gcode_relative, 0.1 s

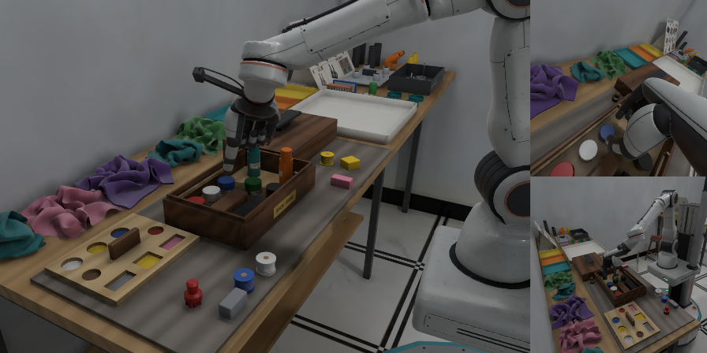R 631 63 104, 24 10 -97, 35 -94 -1, 23, tips 21 36 176, 22 99 178, 9 61 102, -14 58 91, -31 57 81. Camera 150 904 536, 38 -81 -44, -90 -43 1

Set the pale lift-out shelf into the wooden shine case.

G91 G1 X1.3 Y8.7 Z10.5 A-0.2 B0.4 C1.9 S23.1
M100 (middle) 0.0 0.0 1.1
M100 (ring) 0.0 -1.4 0.6
